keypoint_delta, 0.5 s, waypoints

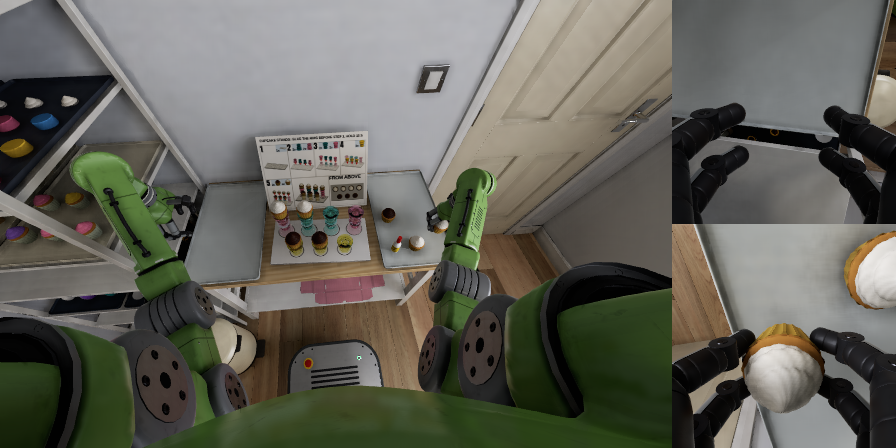R 387 705 454, 1 99 11, -100 1 5, 39, tips 19 -28 146, 18 27 146, -18 25 146, -18 -25 147. L -449 551 366, -2 98 21, 9 21 -97, 57, tips 18 36 147, 18 -36 147, -18 -36 147, -18 36 147. Base. Camera 781, 0 84 55, 100 0 0

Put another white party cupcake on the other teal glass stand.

R490439496484501500514501498t500506499i500492498m500493499r500509498 L500500500500499504500501495i500499499m500500500r500501500 B500500500
